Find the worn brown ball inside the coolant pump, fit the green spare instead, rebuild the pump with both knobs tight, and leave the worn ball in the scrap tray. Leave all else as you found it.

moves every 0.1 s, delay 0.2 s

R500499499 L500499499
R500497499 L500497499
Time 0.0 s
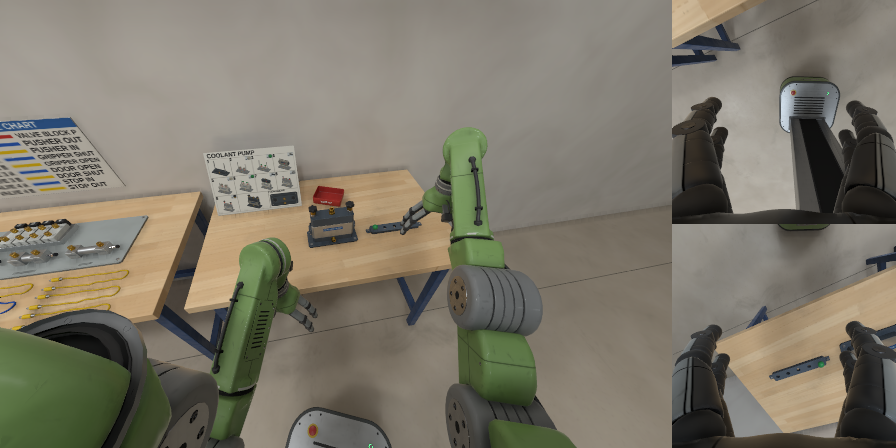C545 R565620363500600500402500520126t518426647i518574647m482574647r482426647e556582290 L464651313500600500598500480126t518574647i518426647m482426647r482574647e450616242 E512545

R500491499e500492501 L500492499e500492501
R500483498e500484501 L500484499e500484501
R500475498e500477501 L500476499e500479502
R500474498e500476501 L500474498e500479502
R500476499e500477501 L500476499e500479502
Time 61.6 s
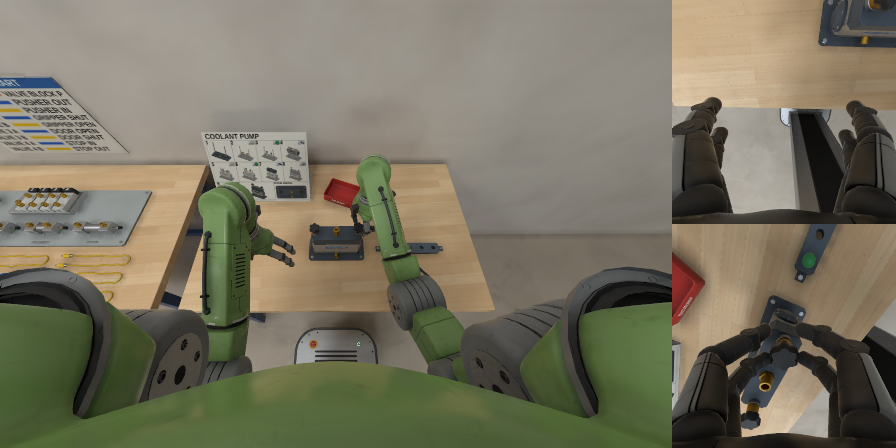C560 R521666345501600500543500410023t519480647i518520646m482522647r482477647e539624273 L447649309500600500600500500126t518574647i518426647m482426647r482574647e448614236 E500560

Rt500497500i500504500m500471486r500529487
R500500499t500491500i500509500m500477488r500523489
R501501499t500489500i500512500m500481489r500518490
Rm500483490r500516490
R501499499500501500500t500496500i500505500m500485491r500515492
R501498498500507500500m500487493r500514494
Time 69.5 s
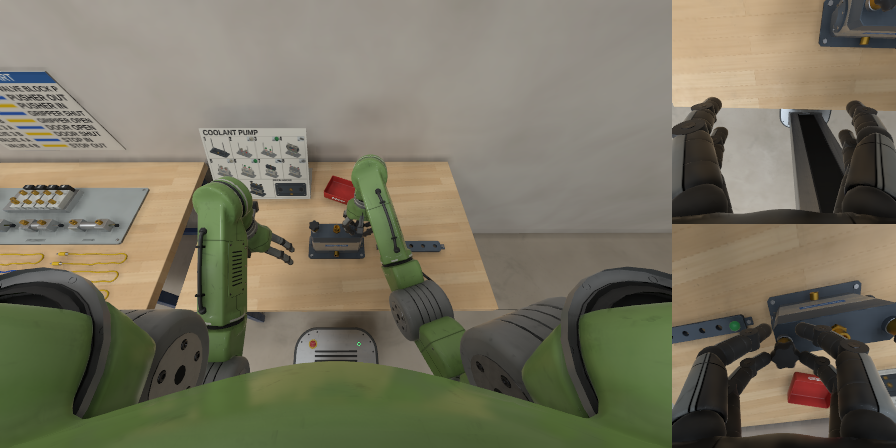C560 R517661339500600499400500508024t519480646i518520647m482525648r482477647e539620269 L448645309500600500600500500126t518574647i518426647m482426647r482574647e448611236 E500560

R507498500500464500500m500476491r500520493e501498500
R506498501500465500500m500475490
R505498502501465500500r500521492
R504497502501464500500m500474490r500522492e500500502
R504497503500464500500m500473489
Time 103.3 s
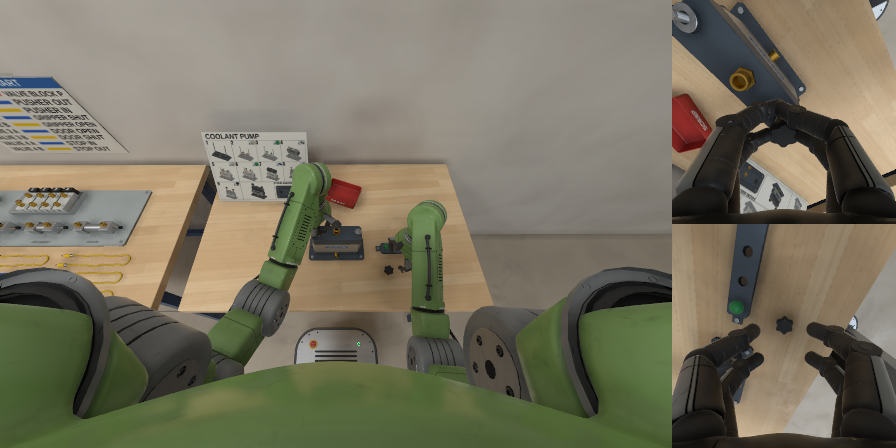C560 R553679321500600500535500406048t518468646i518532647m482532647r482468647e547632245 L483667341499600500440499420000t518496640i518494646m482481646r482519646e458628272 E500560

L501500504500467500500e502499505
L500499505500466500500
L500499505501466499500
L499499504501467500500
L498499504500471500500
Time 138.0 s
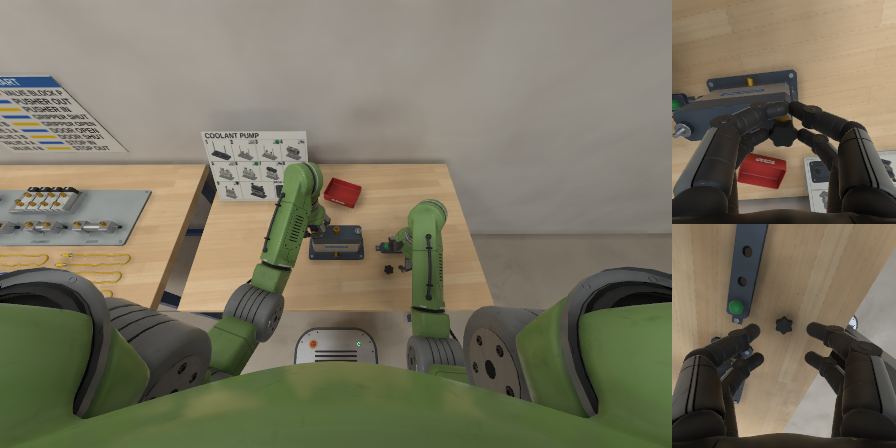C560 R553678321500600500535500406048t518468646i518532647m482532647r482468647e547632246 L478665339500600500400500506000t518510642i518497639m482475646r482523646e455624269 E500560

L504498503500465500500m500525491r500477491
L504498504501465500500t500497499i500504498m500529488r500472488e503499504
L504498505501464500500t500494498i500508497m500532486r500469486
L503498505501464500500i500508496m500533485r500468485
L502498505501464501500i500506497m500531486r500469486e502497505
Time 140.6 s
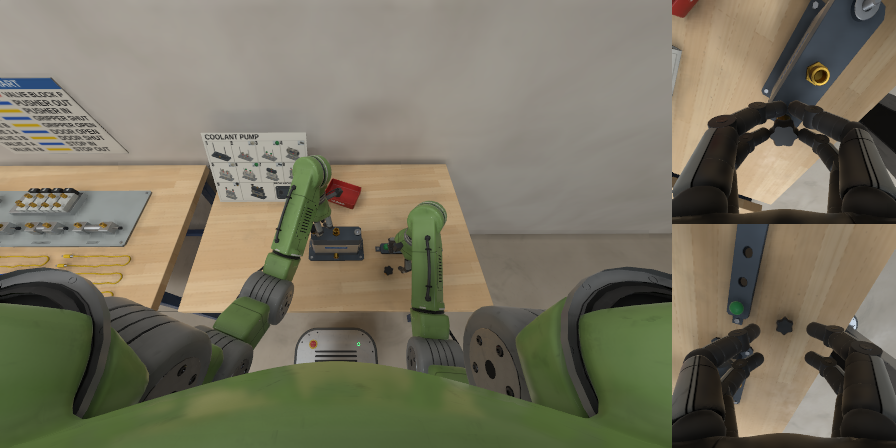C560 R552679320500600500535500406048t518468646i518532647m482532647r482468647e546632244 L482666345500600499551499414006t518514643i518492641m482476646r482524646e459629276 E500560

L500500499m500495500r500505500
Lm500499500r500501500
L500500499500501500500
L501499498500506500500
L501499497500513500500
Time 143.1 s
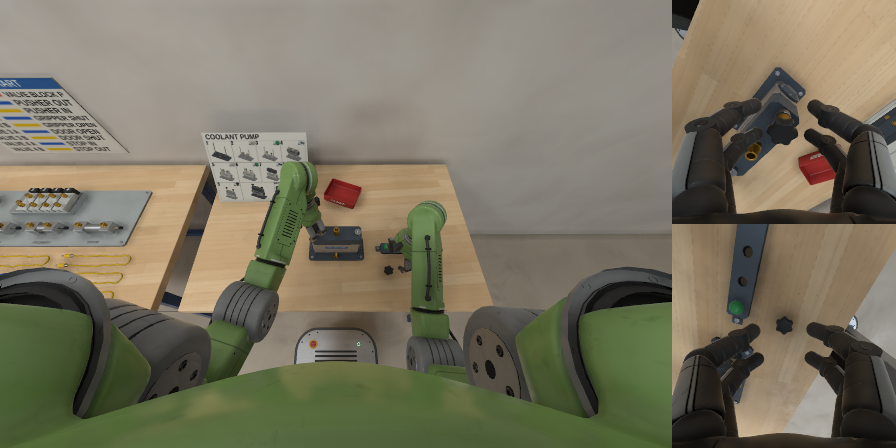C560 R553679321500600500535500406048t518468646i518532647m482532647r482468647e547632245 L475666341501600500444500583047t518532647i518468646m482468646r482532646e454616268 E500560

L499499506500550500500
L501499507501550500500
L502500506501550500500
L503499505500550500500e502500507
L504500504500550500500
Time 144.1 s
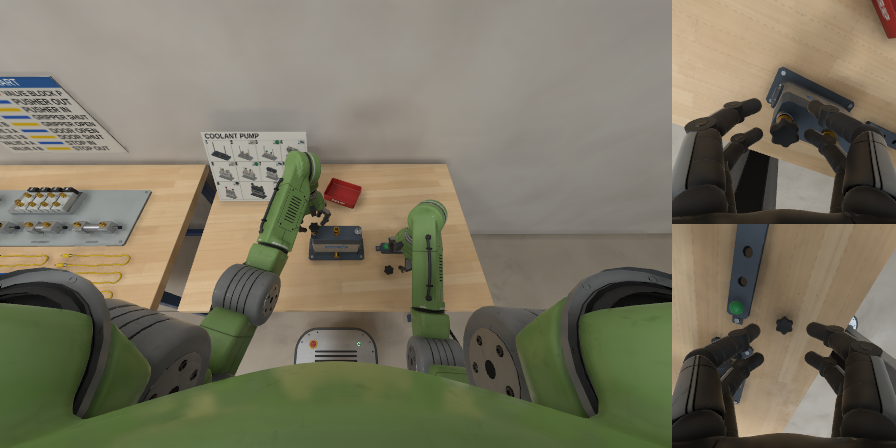C560 R553678321500600500535500406048t518468646i518532647m482532647r482468647e547632245 L477665348500600499594500534047t518532647i518468646m482468646r482532646e456609274 E500560

L502499499500511500500
Lt500498500i500502500m500502500r500498500
Lt500492500i500507500m500507500r500492500
Lt500488500i500511500m500511500r500488500
Lt500492500i500507500m500508500r500492500
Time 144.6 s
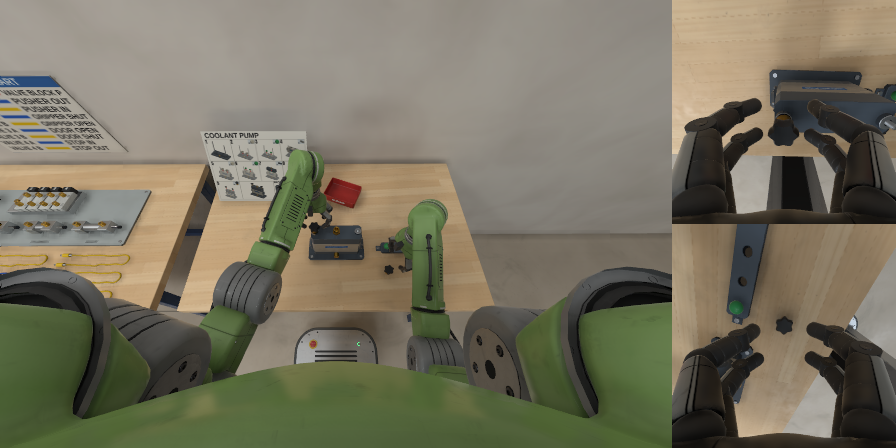C560 R552677321500600500535500406048t518468646i518532647m482532647r482468647e547632245 L479665348500600499600500501047t518532647i518469646m482468646r482532646e457608275 E500560

Lt500494498i500509498m500509498r500491498
Lt500488495i500520493m500522492r500478492
Lt500479490i500531485m500535484r500465483
Lt500480490i500529484m500538481r500462480
Lt500490495i500514493m500535483r500464483
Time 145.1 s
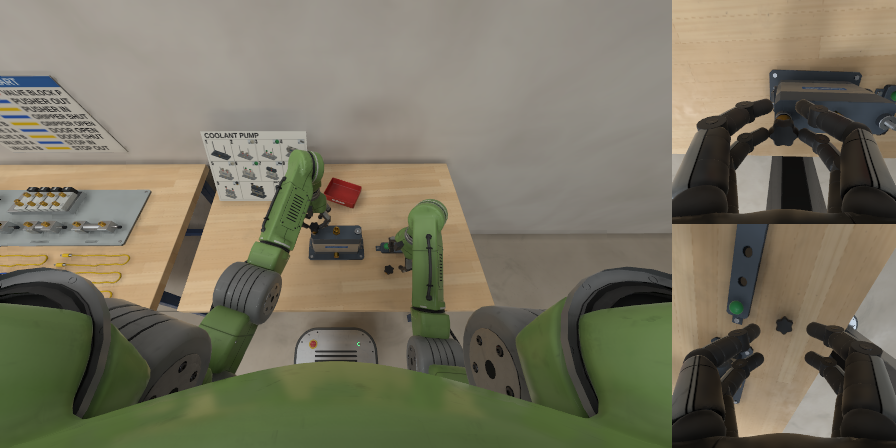C560 R552677321500600500535500406048t518468646i518532647m482532647r482468647e547632245 L479665348500600499600500501017t518517645i518484644m482476646r482524646e457608275 E500560

Lt500495498i500507497m500531486r500468486
Lt500497499i500504499m500528488r500471488
Lt500498499i500503499m500526489r500473489
Lt500499499i500501499m500524490r500475490
Lt500500499i500500499m500523492r500477492
Lt500500499i500499500m500522492r500478492
Lt500499500i500501500m500523491r500476491
L499499498500496500500t500496499i500504499m500526489r500473489
L499499498500491500500t500495498i500507497m500529488r500471487
L497499498500484500500t500496498i500505497m500528488r500472488
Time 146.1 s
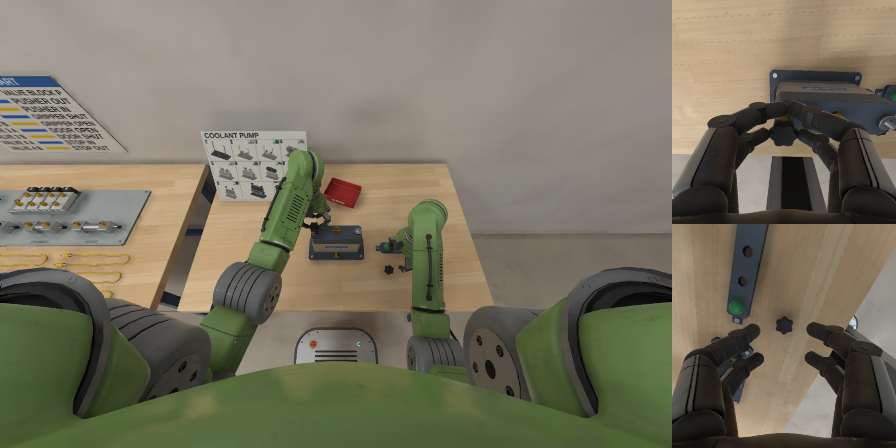C560 R553677321500600500535500406048t518468646i518532647m482532647r482468647e547632245 L479665348500600499600500501000t518510641i518496639m482476646r482524646e457608275 E500560

L496499498500478500500t500498499i500503499m500526490r500474490
L496498498500472500500t500499500i500501500m500524491r500475491
L495498497500468500500r500476491
L495498497500466500500i500501499m500523491r500477491
L496498496500465500500t500500499i500499500m500522492r500478492
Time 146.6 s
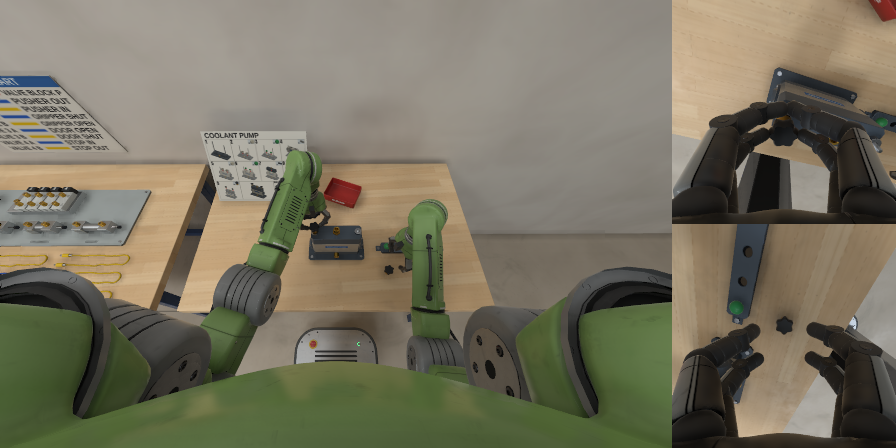C560 R553677320500600500535500406048t518468646i518532647m482532647r482468647e547632245 L477665348501600499594500533000t518509641i518496639m482476646r482524646e456610274 E500560

L496499495500465500500t500501500m500521493r500479493
L497499495500465500500i500498501m500520493r500480493
L497499494500464500500t500498499i500502499m500523491r500477491
L498499494500464500500i500503499m500524491r500476491
L499499494500465500500r500475490
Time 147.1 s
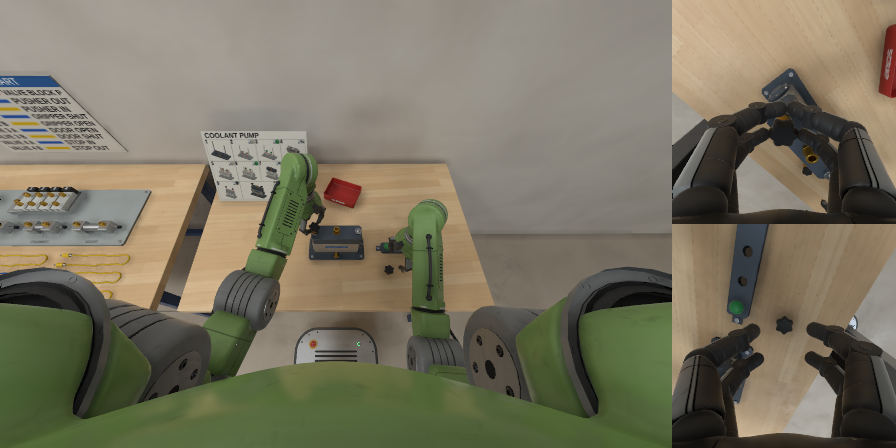C560 R553677321500600500535500406048t518468646i518532647m482532647r482468647e547632245 L475665346501600500555500583000t518510642i518495640m482476646r482524646e455613272 E500560

L500498493500465500500
L500498494500465500500r500476491
L501498495500465500500i500501499
L501498494500464500500t500499500r500477491
L502498495500464500500i500501500m500523491
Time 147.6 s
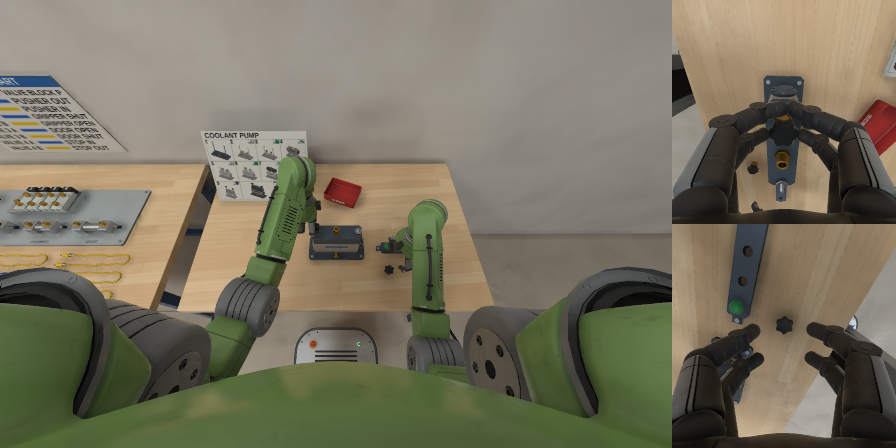C560 R553677321500600500535500406048t518468646i518532647m482532647r482468647e547632245 L474665343501600501493499600000t518510641i518496640m482476646r482524646e455617270 E500560

L503498496500465500500i500501500
L504498496500465500500m500524491r500477491
L504498496500465499500m500524491
L505498497500465499500m500523491r500478491
L505498498500465500500i500501500m500523492r500478492
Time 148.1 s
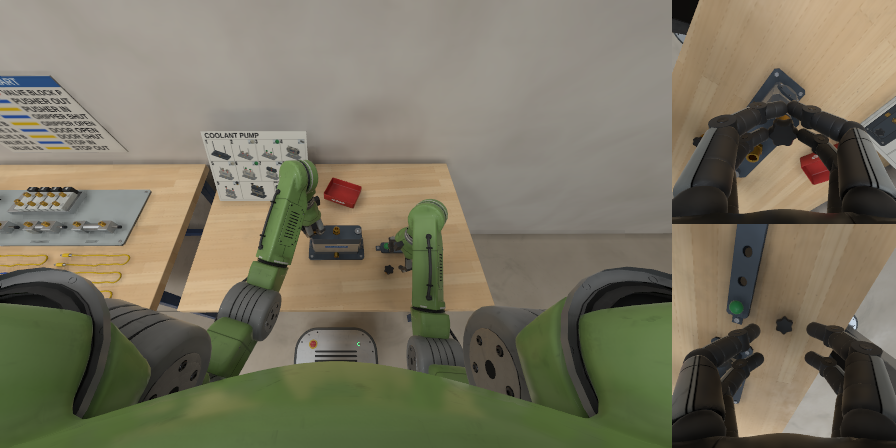C560 R553677321500600500535500406048t518468646i518532647m482532647r482468647e547632246 L475665341500600501434499575000t518510642i518496640m482475646r482523646e455621269 E500560

L506498498501464500500t500500499i500501500m500522492e502502500
L506498499501464500500t500500499i500500499r500479492
L506498500500465500500t500500501i500500499
L506498500500465500500t500498500i500502499m500524491r500477491
L506498501500465500500t500496499i500505498m500528489r500473489
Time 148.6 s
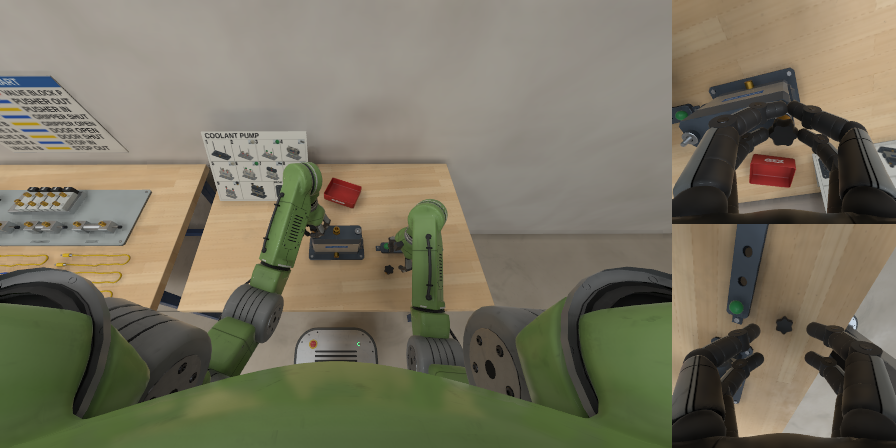C560 R553678321500600500535500406048t518468646i518532647m482532647r482468647e547632246 L478665339500600501402500518000t518510641i518496640m482476646r482523646e455624269 E500560

L506499502501465500500m500526489r500474489e503501503
L505499502501465500500t500499499i500502500m500524491r500476491
L504499502500465500500t500500499i500499501m500521492r500478492e502498503
L503499503500465500500t500501500i500498501m500520493r500479493
L503499503501465500500e502498504
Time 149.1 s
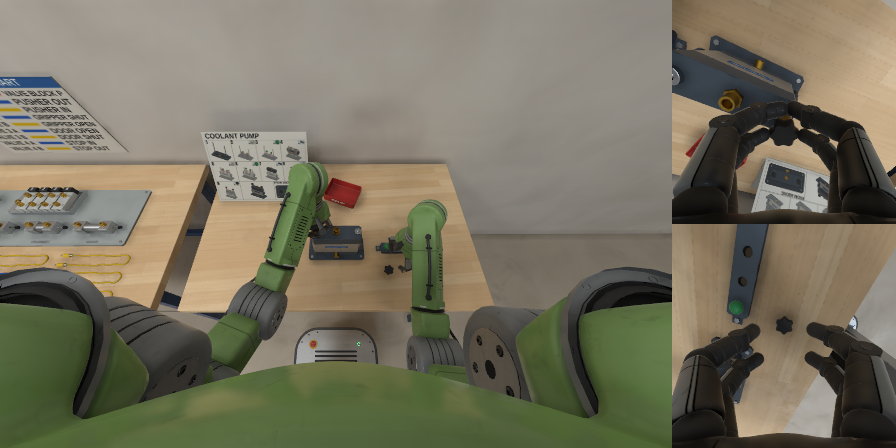C560 R553678321500600500535500406048t518468646i518532647m482532647r482468647e547632246 L481665340499600501411499455000t518509642i518496639m482476646r482524646e457626270 E500560

L502498503501465500500t500499500i500500499m500521492r500478492
L502498504500464500500i500502499m500522492r500477491
L501499504500464500500t500498499m500523491r500476491e502499506
L501498504501465500500i500502499
L500498505501465500500
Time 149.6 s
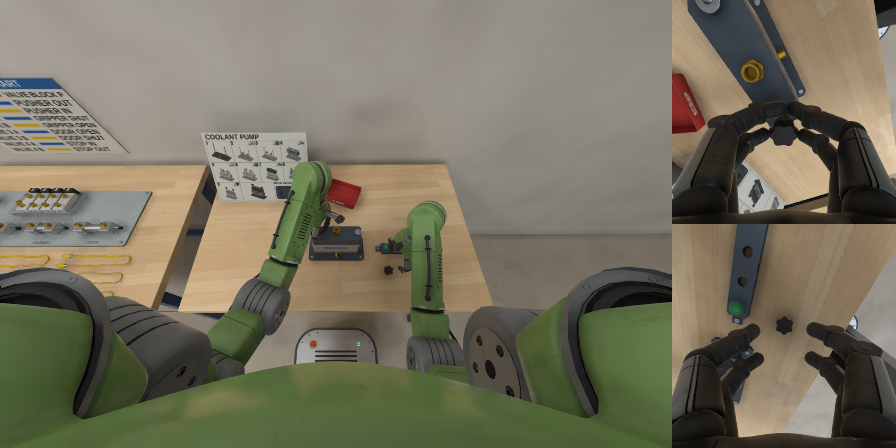C560 R552679321500600500535500406048t518468646i518532647m482532647r482468647e546632245 L483666341499600500457499410000t518510642i518495640m482476646r482524646e458627273 E500560

L499498505500465500500t500499500
L498498504500466500500
L498499504501469500500
L498499503501474500500i500501500r500477491
L498498502500481500500t500500499m500521492
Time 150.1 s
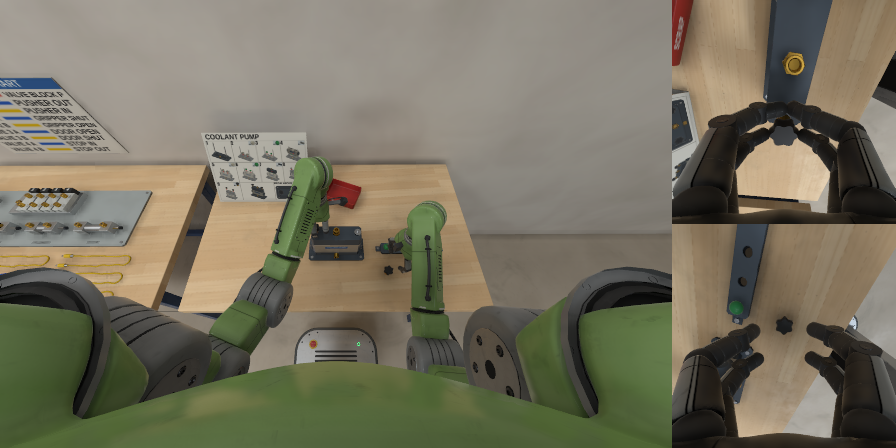C560 R552679321500600500535500406048t518468646i518532647m482532647r482468647e546632245 L483666344499600499520499402000t518509642i518496640m482476646r482524646e459628276 E500560

L498498501500486500500t500501500i500499500r500478492
Lm500520493r500479492
L499498499500498500500t500499500i500501499m500522492r500477491
Lt500497499i500503499m500524491r500475490
Li500504499m500525491r500474490
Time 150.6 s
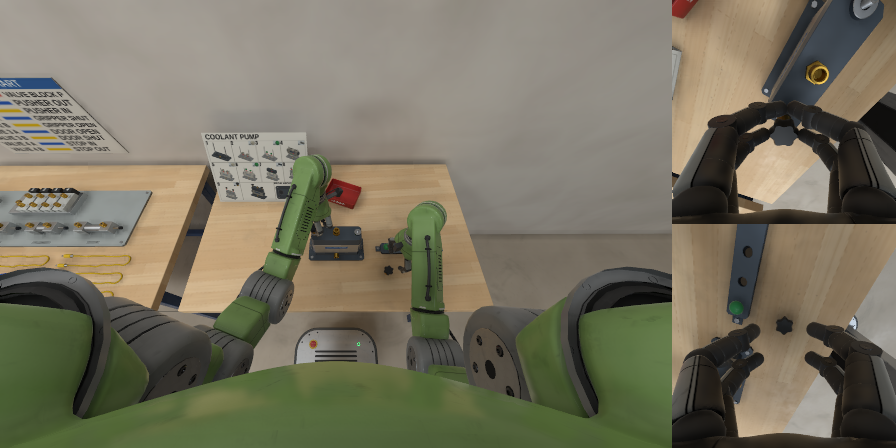C560 R552679320500600500535500406048t518468646i518532647m482532647r482468647e546632245 L483666346500600499551499414000t518510642i518495640m482476646r482524646e459629277 E500560

Lm500525490
Lt500503501i500497501m500518493r500481493
Lt500513504i500484505m500504498r500495498
Lt500521505i500474507m500493501r500506500
Lt500518503i500476505m500492500r500508500
Lt500511501m500491500r500508500
Lm500496500r500504500
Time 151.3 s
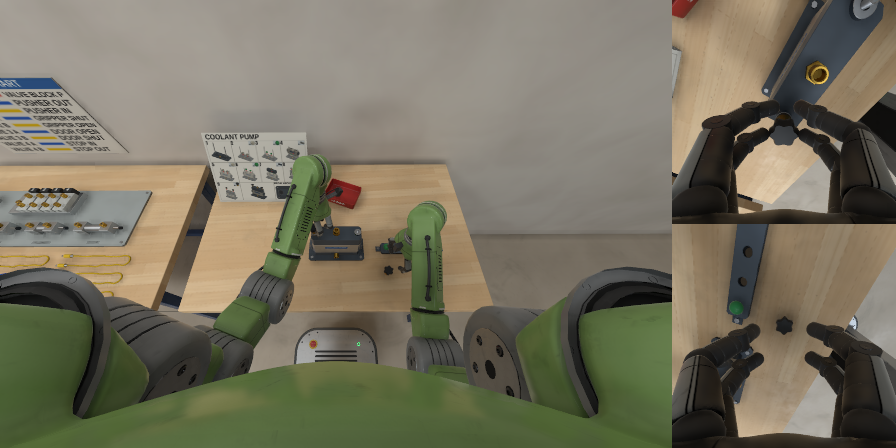C560 R552679320500600500535500406048t518468646i518532647m482532647r482468647e546632245 L483666346500600499551499414022t518521645i518483644m482475646r482526646e459629277 E500560

hold
hold
hold
hold
L500499498501505500500
L500499497501512500500
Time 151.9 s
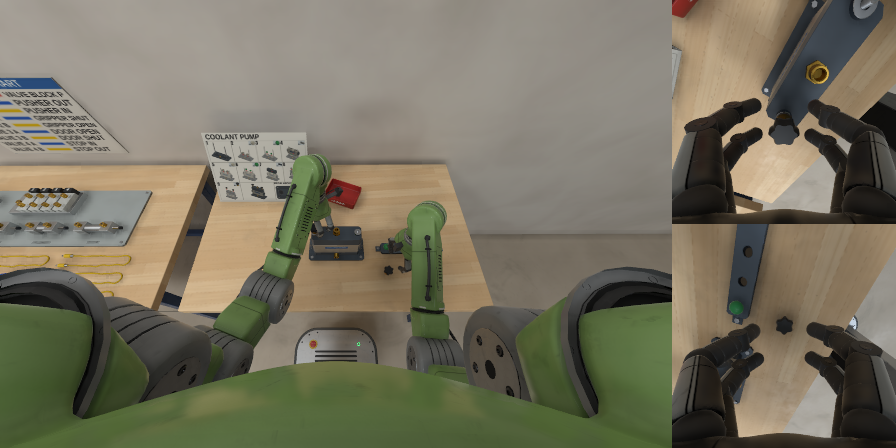C560 R552679321500600500535500406048t518468646i518532647m482532647r482468647e547632245 L483666346500600499551499414048t518532646i518468646m482468646r482532646e459629277 E500560

L501500495500521500500
L501500494500529500500
L500499493500538500500
L499499493500544500500
L499500492500547500500e497491491
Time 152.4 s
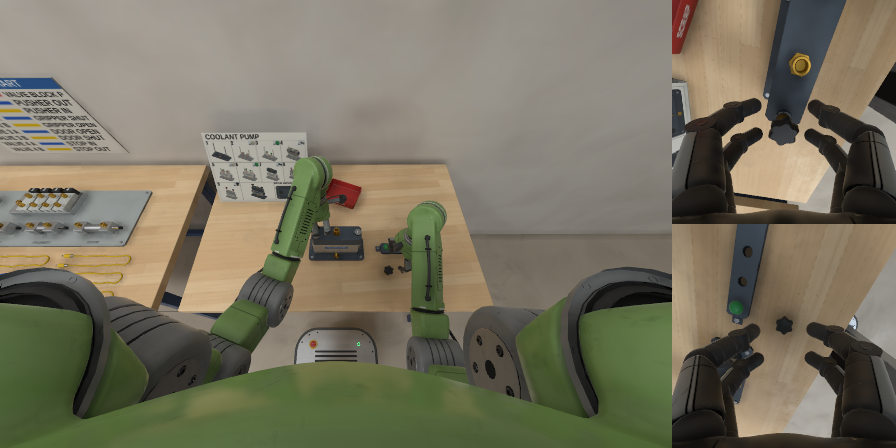C560 R552679321500600500535500406048t518468646i518532647m482532647r482468647e547632245 L483666344499600500517500401048t518532646i518468646m482468646r482532646e459628276 E500560

L497500492500548500500
L496500492500549500500
L495500493500549500500
L494500494500549500500
L494499495500548500500
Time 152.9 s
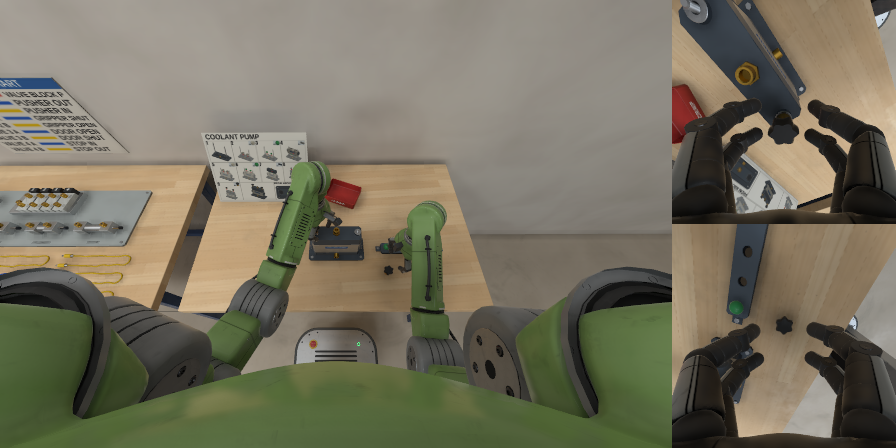C560 R553679321500600500535500406048t518468646i518532647m482532647r482468647e547632245 L482666341499600500434500425048t518532646i518468646m482468646r482532646e457625271 E500560

L494499496500548500500
L493500498500549501500
L493500499500549500500
L493500500500548500500e497489498
L493500502500548500500
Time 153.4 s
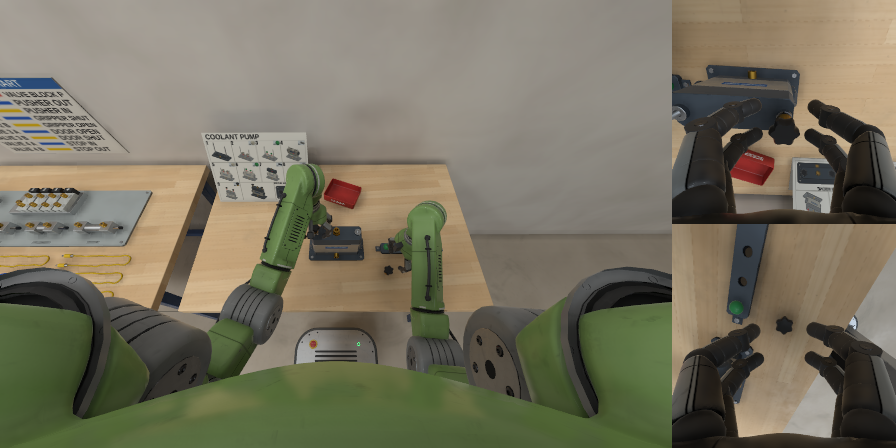C560 R553679321500600500535500406048t518468646i518532647m482532647r482468647e547632245 L479666339500600501400500505048t518532646i518468646m482468646r482532646e455622268 E500560

L493500503500549500500
L493500504501549500500
L494500505501549500500
L496499506500549500500
L497499506500548500500
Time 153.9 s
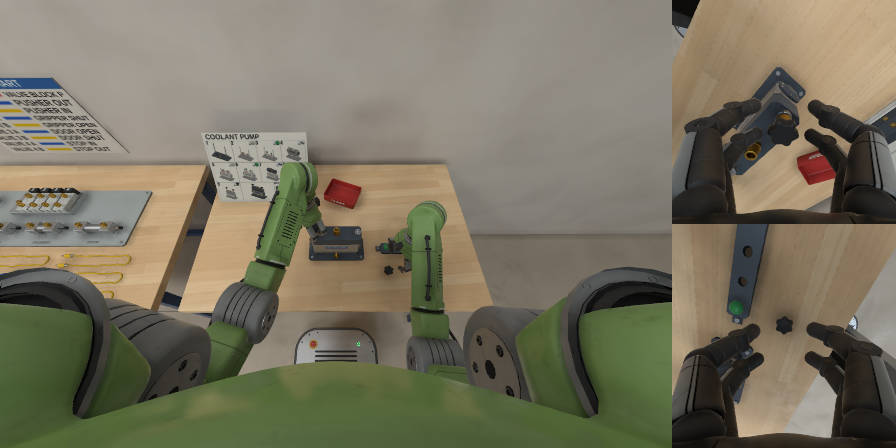C560 R553679321500600500535500406048t518468646i518532647m482532647r482468647e547632245 L475666341501600501442500582048t518532646i518468646m482468646r482532646e454617267 E500560

L499499506501548500500
L500499507501549500500
L502499507500549500500
L503500506500549500500
L504500505501549500500e503500507
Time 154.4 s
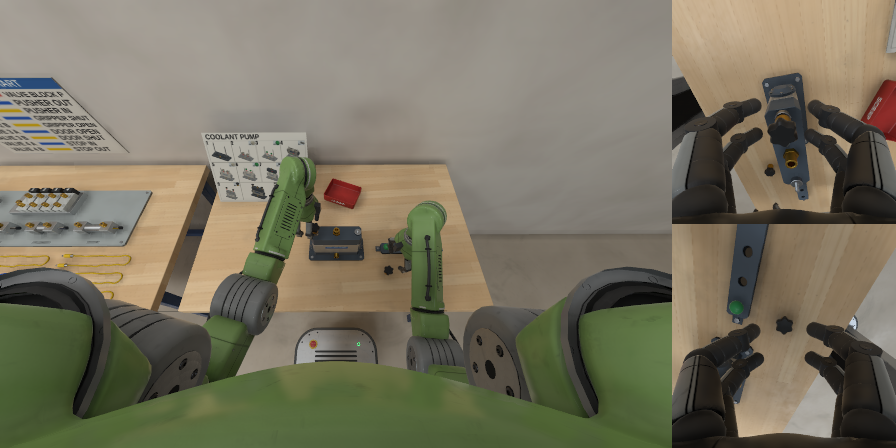C560 R553679321500600500535500406048t518468646i518532647m482532647r482468647e547632245 L474666345501600500528500596048t518532646i518468646m482468646r482532646e455612271 E500560

L505500504501549500500
L506499503500548500500
L506498502500548500500e503498505
L507499501500549499500
L506499499500547499500
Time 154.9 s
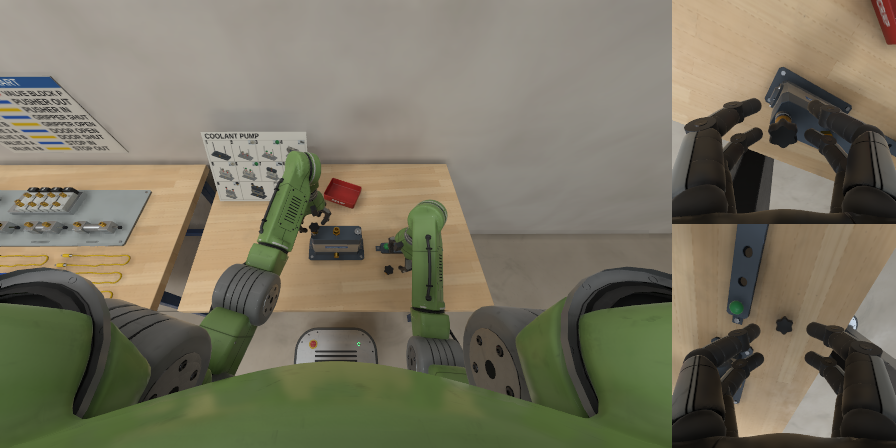C560 R553678321500600500535500406048t518468646i518532647m482532647r482468647e547632245 L477666348500600499593500537048t518532646i518468646m482468646r482532646e456609274 E500560

L505499498501542500500e502501500
Re500498501 L505499498501536500500
L504499498500527500500e501500501
L502499498500518500500
L500501498500509500500
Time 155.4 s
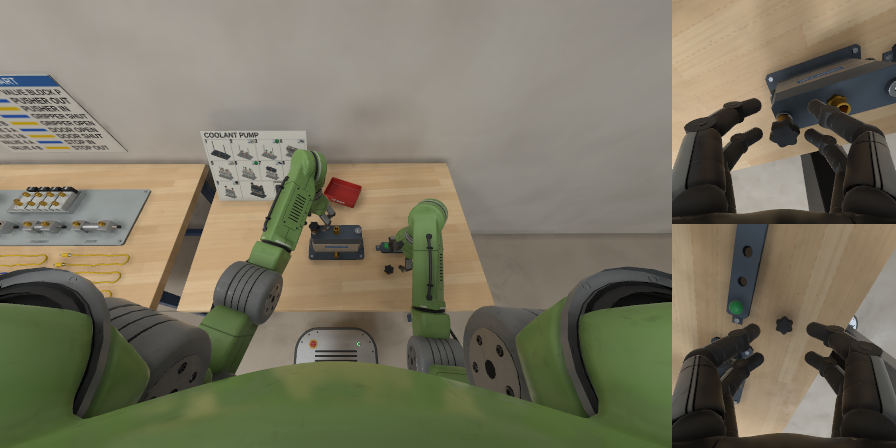C560 R553677321500600500535500406048t518468646i518532647m482532647r482468647e547632245 L480664348500600499593500462048t518532646i518468646m482468646r482532646e457608275 E500560

L500499499500503500500t500498500i500502500m500502500r500498500
Lt500493500i500507500m500507500r500493500
Lt500489500i500511500m500512500r500488500
Lt500489500i500511500m500511500r500489500
Lt500495499i500509498m500509498r500491498
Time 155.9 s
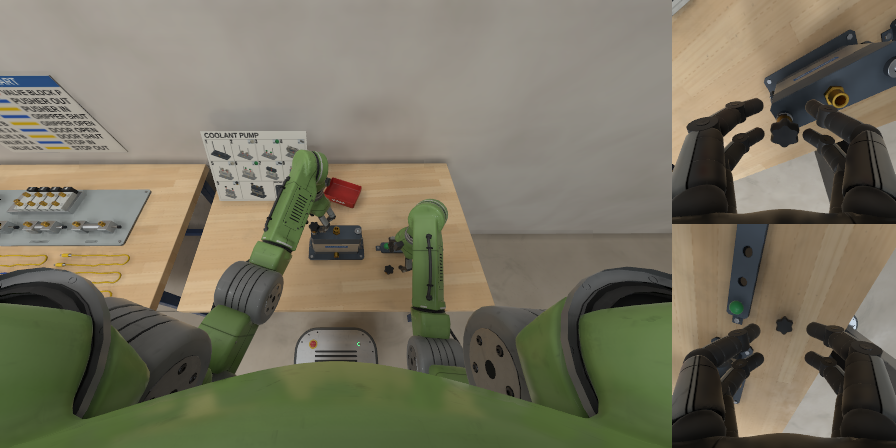C560 R553677321500600500535500406048t518468646i518532647m482532647r482468647e547631245 L481665348499600499587500451040t518528646i518472646m482471646r482529646e457607275 E500560

Lt500489495i500519493m500519492r500479492
Lt500481491i500529485m500532484r500466484
Lt500480490i500528485m500536481r500463481
Lt500489495i500515492m500534483r500464482
Lt500495497i500507497m500530486r500468485
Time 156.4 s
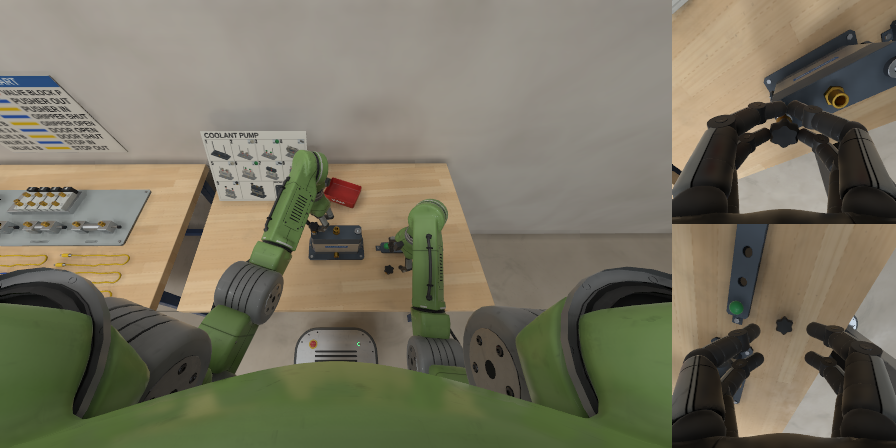C560 R552677321500600500535500406048t518468646i518532647m482532647r482468647e547631245 L481665348500600499587500451000t518509641i518498638m482478645r482523646e457607275 E500560

Lt500497498i500504498m500527488r500471487
Lt500498499i500502499m500525489r500474489
Lt500498500i500501500m500523491r500475490
hold
Lt500498499
Lt500499499i500501500m500522491r500477491
L499498500500496500500t500501500i500499501m500520493r500478492
L498498500500492500500r500479492
L498498500500486500500i500499500
L497498500500480500500
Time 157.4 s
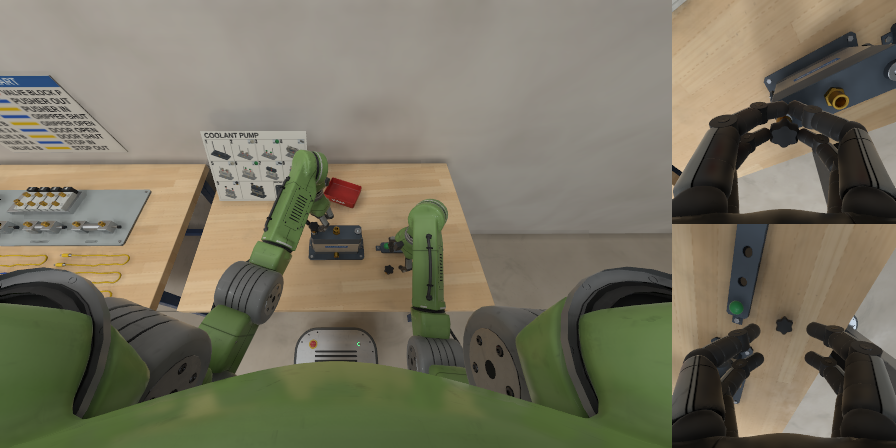C560 R552677321500600500535500406048t518468646i518532647m482532647r482468647e547631245 L481665348500600499589500455000t518511642i518496640m482478646r482524646e457607275 E500560

L496498500500474500500m500520492r500478492
L495497500500469500500t500499499i500501499m500521491r500478491
L494497499500466500500t500498499i500502499m500522491r500477491
L494497499500466500500t500498499m500523491r500476491
L494497498500466500500t500497499i500504499m500525490r500474490
